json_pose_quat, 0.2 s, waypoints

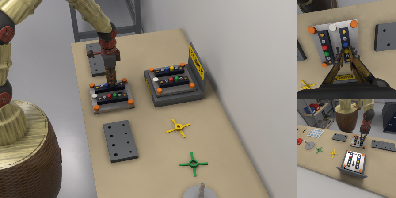R 465 338 68, 1 1 -100, 9 100 1, 16. Base. Camera 308 -1055 1298, 17 70 -69, 97 -23 0
{"arm": {"position": [0.465, 0.338, 0.068], "rotation": [0.005, 0.044, 0.999, 0.004], "gripper": 0.016}, "base": [0.000, 0.000, 0.000]}

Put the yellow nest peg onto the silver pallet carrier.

{"arm": {"position": [0.465, 0.337, 0.066], "rotation": [0.001, 0.044, 0.999, 0.002], "gripper": 0.031}}
